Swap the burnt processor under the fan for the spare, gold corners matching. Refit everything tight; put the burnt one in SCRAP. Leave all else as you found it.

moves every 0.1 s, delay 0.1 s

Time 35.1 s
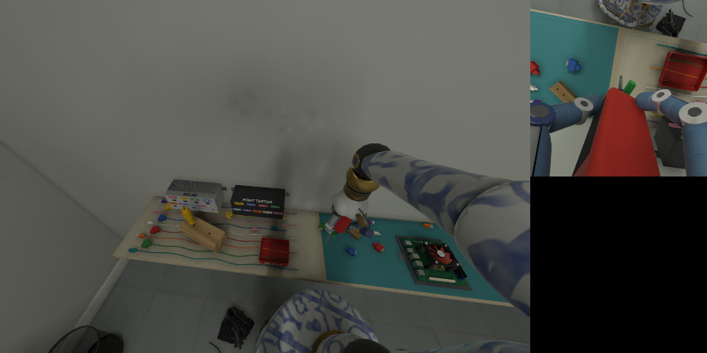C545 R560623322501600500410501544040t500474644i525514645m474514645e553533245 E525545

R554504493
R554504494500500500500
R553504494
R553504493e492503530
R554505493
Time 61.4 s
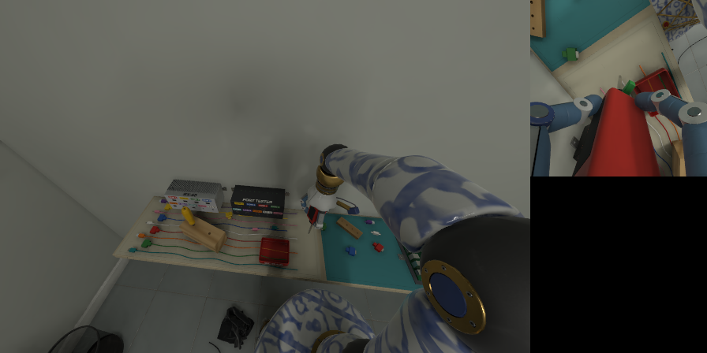C545 R540631335501600502408501460040t500474644i525513645m473512645e542535259 E525545

R445500503500489501500e482503506
R445500503501489501500
R445500503501489500500
R446500503500489500500
R446501503500488501500
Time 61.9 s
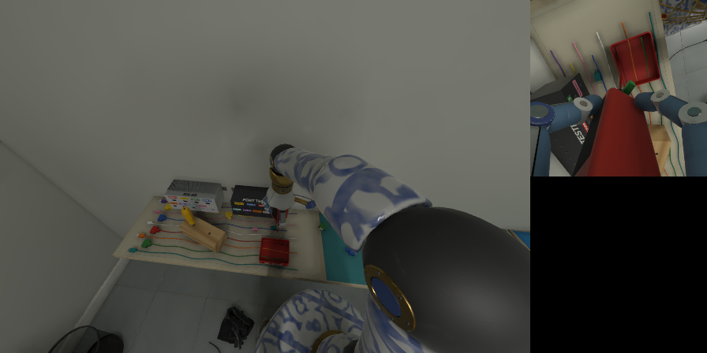C545 R507632336501600502420502440040t500474644i525513645m473512645e530537263 E525545

R445501503500488501500
R445500503501489500500
R445501503501489500500e472512509
R446501503501489501500e471515510
R446502503500489501500e472517511
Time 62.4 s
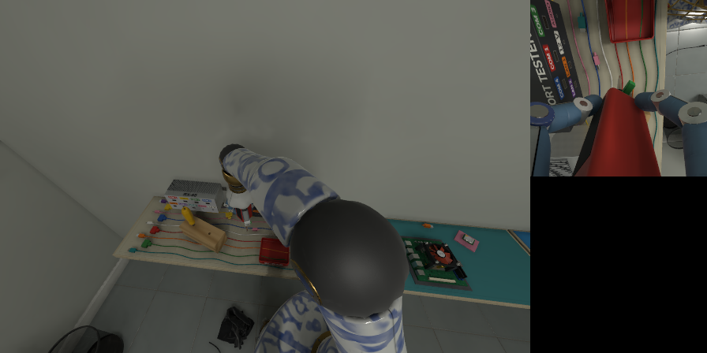C545 R476633338501600503435503424040t500474644i525513645m473512645e516544269 E525545

R446502503501489501500
R446502503501489500500
R448502503501489500500
R457504504500491501500
R470504503500493501500
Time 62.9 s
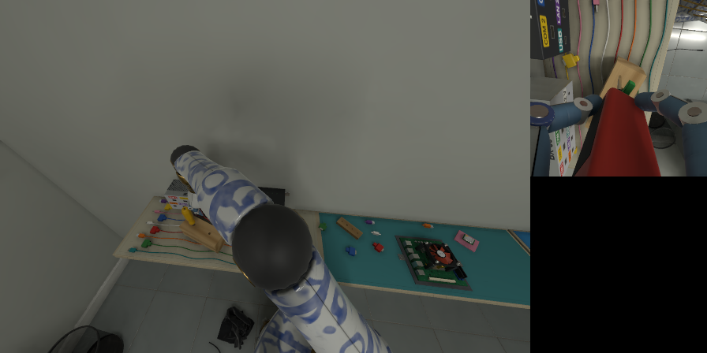C545 R450635339501600503451503413039t500474644i525513645m473512645e503553275 E525545

R485502502
hold
R500498500
hold
hold
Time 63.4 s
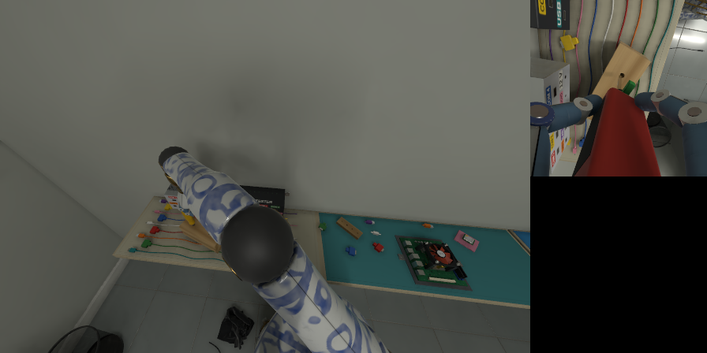C545 R444636339500600503455503411040t500474644i525513645m473512645e499559278 E525545

hold
R502498500
hold
hold
R501499500
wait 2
R498500498
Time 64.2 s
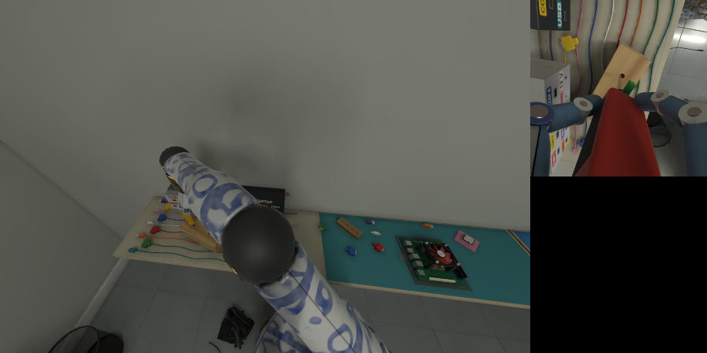C545 R444636339500600503455503411040t500474644i525513645m473512645e499558278 E525545

R497502497
R498503497
R499504499
R500505500
R500507500
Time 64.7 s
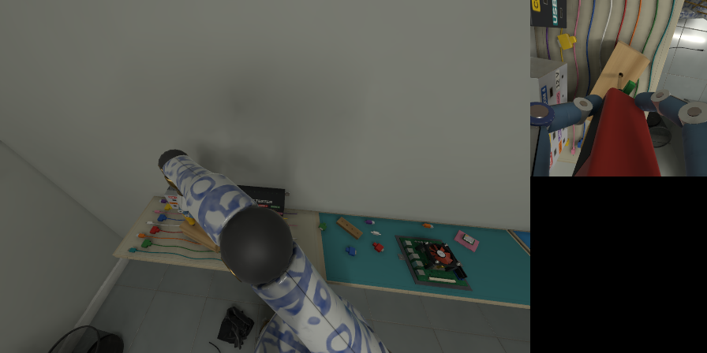C545 R443638339500600503455503411040t500474644i525513645m473512645e498559278 E525545

R501509499
R501511500
R500513500e495503499
R500513500
R500513500
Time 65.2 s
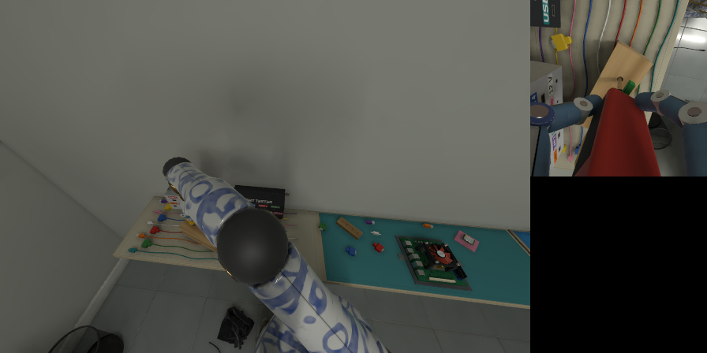C545 R443645338500600503455503411040t500474644i525513645m473512645e497560278 E525545

R501513500
R501513500
R500512500
R500510500
R500508500
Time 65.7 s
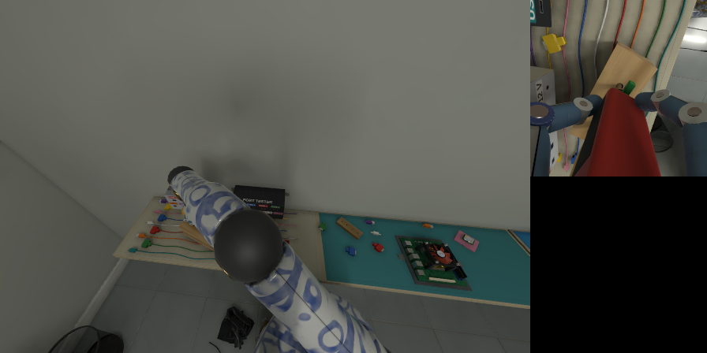C545 R443653339500600503455503411039t500474644i525513645m473512645e495563279 E525545

R501505500
hold
hold
R500499500
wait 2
R501499500t500520491i472485484m528485485
Rt500507497i490494496m510494496
Rt500499500i500500501m500500501
R500499500t500499500i501500500m499500500
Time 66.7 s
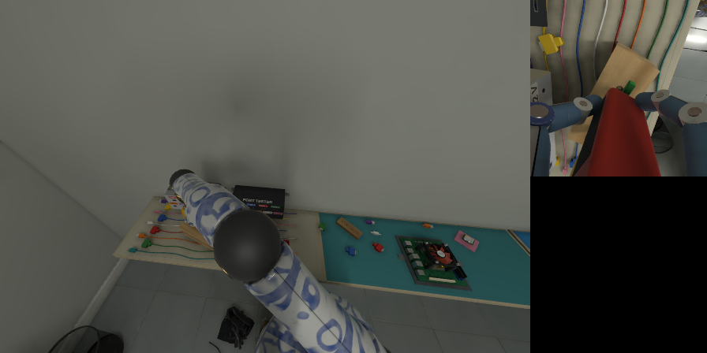C545 R443655339500600503455503411041t500473644i525513645m473513645e495563280 E525545

Rt500499500i501501500m499500500
Rt500499500i501501499m499501499
Rt500494500i505503499m496503499
Rt500488501i510507500m492507500
Ri508506501m494506501
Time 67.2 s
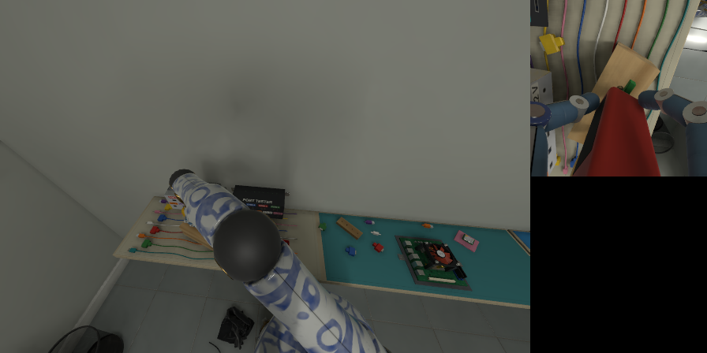C545 R443655339500600503455503411054t500466645i531517645m468516645e495563280 E525545

Rt500493501
Rt500497501m499502501
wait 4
R500499500
R500497500
R501492500
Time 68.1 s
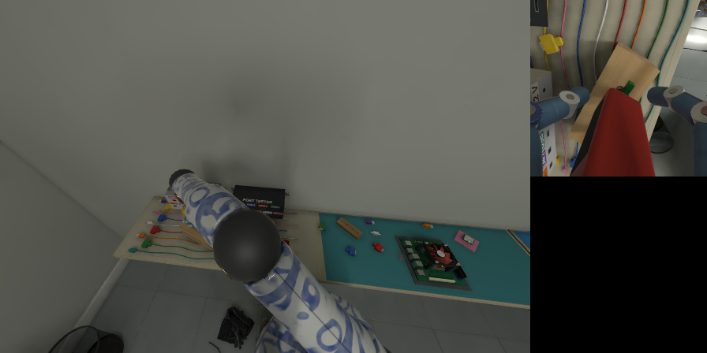C545 R443655339500600503455503411067t500458646i536521646m464521647e495563280 E525545

R501487500
R500481499
R500475500
R500469500
R501465500
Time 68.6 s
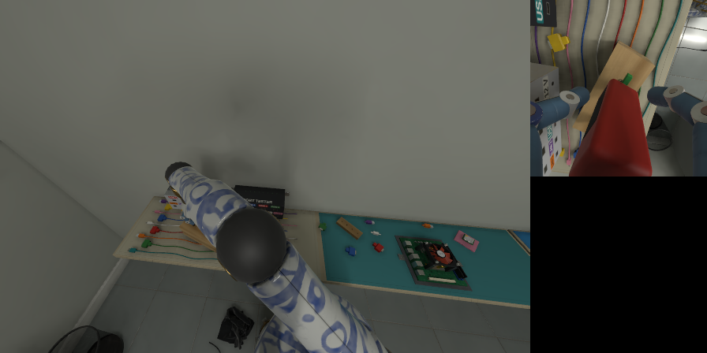C545 R443645339500600503455503411067t500458646i536521646m464521647e497560278 E525545

R500463500e504494495
R500464500e503496496
R500466500e503497498
R501471500
R500483500
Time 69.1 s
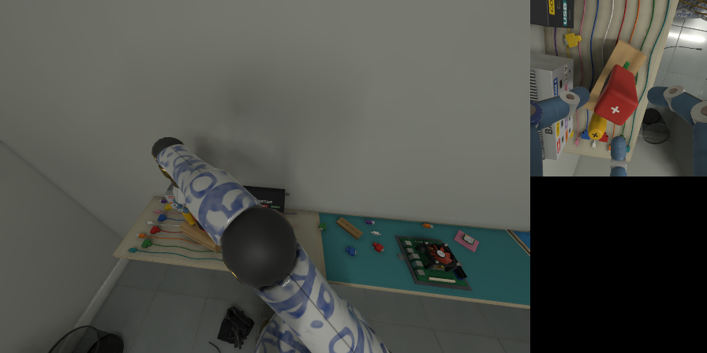C545 R443627339499600504455503411067t500458646i536521646m464521647e499557277 E525545

hold
R500500500
hold
hold
B501494500
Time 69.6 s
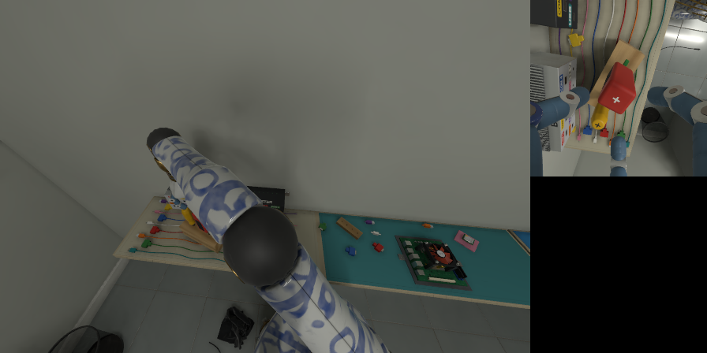C545 R443623338500600503455503411067t500458646i536521646m464521647e500557277 E525545

B503484500
B505473500
B507463500
B509454500
B510447500
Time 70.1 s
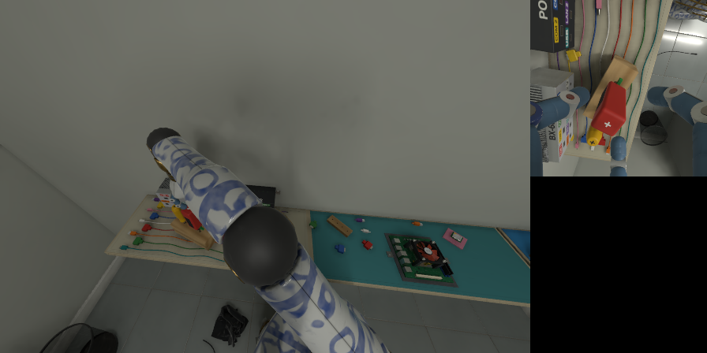C545 R444623338500600503455503411067t500458646i536521646m464521647e500557277 E525545

B511441500
B512438500
B513436500
B512436500
B512437500
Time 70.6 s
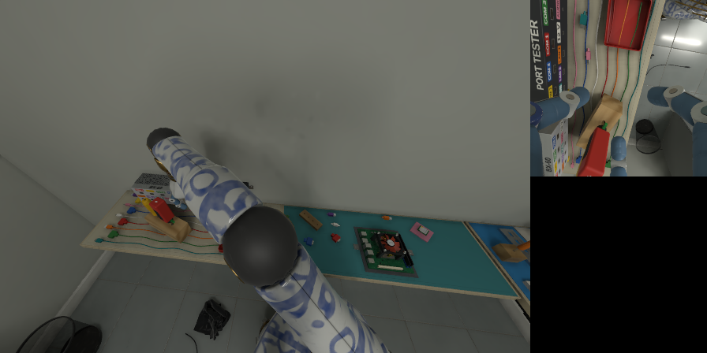C545 R443623338500600503455503411067t500458646i536521646m464521647e496557278 E525545

B511442500
B510448500
B508455500
B507464500
B505475500
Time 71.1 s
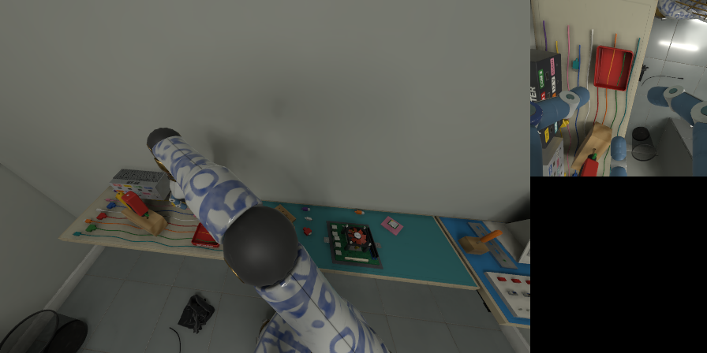C545 R443623339499600503455503411067t500458646i536521646m464521647e497557278 E525545

B503486500
hold
hold
hold
hold
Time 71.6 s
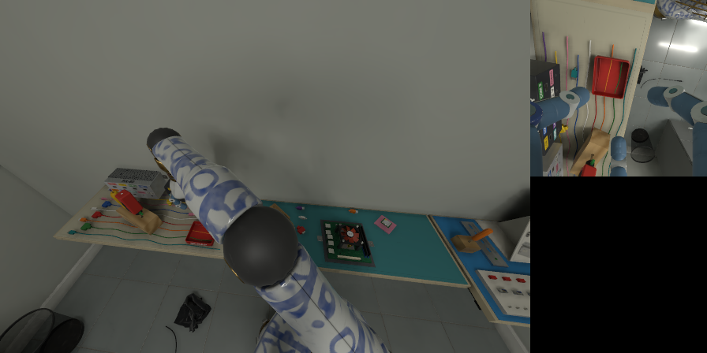C545 R443623338500600503455503411067t500458646i536521646m464521647e500557277 E525545

hold
hold
R516504500500509500500t500498500i502501500m498501500
R533509500500518501500t500492500i507504500m494504500
R547512500500525501500t500487500i511507500m489507500
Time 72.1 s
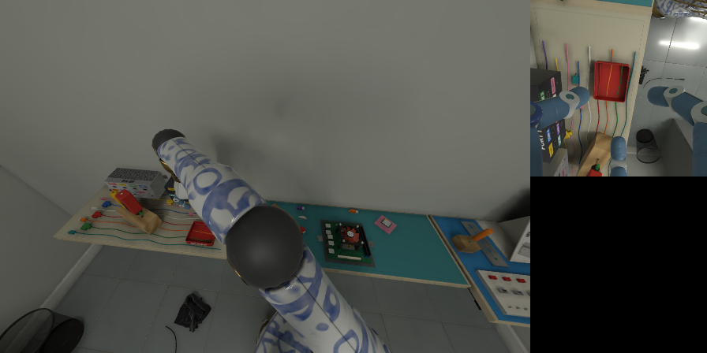C545 R448624338500600503447503415068t500458646i537521646m463521647e501556276 E525545

R555514500499530501500t500483500i515509500m485509500
R560516500499533500500t500484500i515508500m485509500
R561516500499533500500m490506500e521484488
R560516500499533500500e519487489
R560516500499533500500e519490492
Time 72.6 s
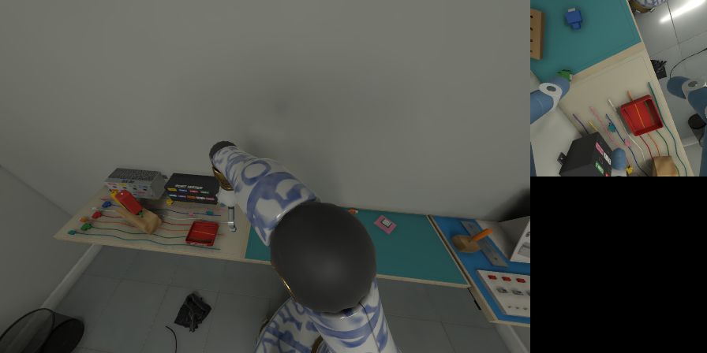C545 R482634339499600503406500465111t500436647i555531647m445532647e517543268 E525545

R560516500499533500500e518492495
R560516500499533500500e516493497
R560516500499533500500e513495500
R560517500499533499500
R560517500499533499500
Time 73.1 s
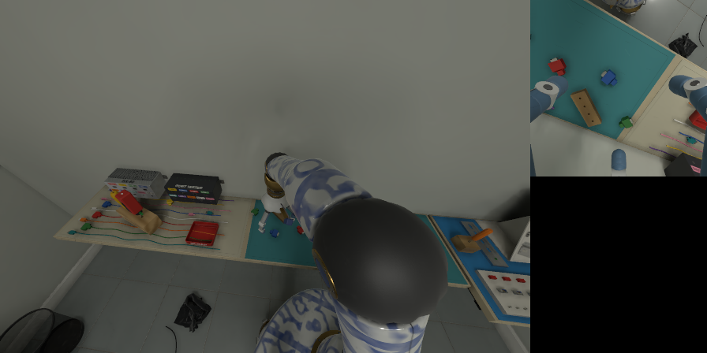C545 R512642339499600502402499521112t500436646i556532647m445532647e524540267 E525545

R560516500500533500500
R560516500500533500500
R560516500499533499500e502506516
R559516501499533499500e501508520
R559516501500533499500e504510524
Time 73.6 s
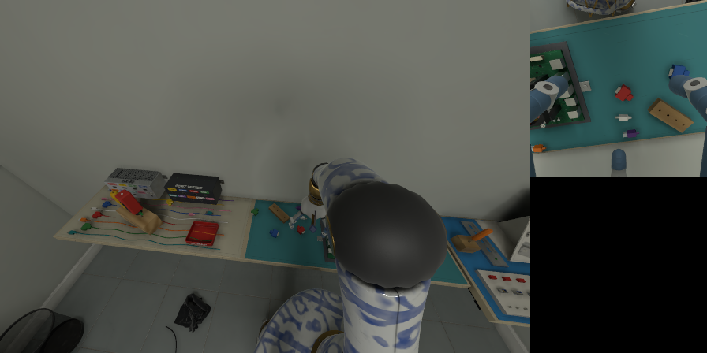C545 R545651339499600501434499575112t500436646i556532647m445532647e528541273 E525545

R560516501500533500500e507512528
R560516501500532500500e509515531
R558516501500531499500
R554515500499530499500
R543512500500524499500
